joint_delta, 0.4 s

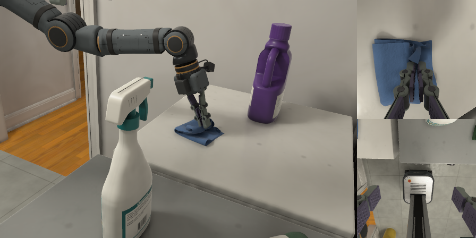R joints 110 -24 3 8 -111 25, 606 34 359, 0 0 -100, 0 -100 0, 106. L joints 53 13 45 7 -76 67, 728 354 37, 37 8 -93, 90 -26 34, 3. Torso joints 712. Camera 988 -409 432, -36 82 -44, 90 43 7

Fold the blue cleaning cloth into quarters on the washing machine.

R499500502500499500500 L512498484497503499527
